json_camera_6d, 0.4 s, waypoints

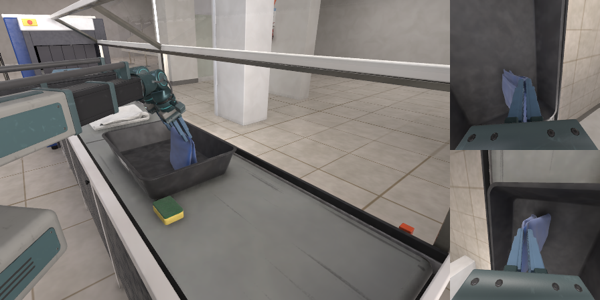R -143 -49 950, 34 71 61, -72 62 -31, 8. L -226 -97 1053, 35 71 61, 71 -63 31, 4. Camera 529, -1 -91 -42
{"right": {"position": [-0.143, -0.049, 0.950], "rotation": [0.604, 0.333, -0.724, -0.719, 0.620, -0.315], "gripper": 0.008}, "left": {"position": [-0.226, -0.097, 1.053], "rotation": [-0.605, -0.328, 0.726, 0.715, -0.626, 0.313], "gripper": 0.004}}

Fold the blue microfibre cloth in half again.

{"right": {"position": [-0.090, -0.084, 0.978], "rotation": [0.604, 0.328, -0.727, -0.650, 0.730, -0.211], "gripper": 0.006}, "left": {"position": [-0.174, -0.131, 1.081], "rotation": [-0.605, -0.328, 0.726, 0.648, -0.733, 0.208], "gripper": 0.004}}
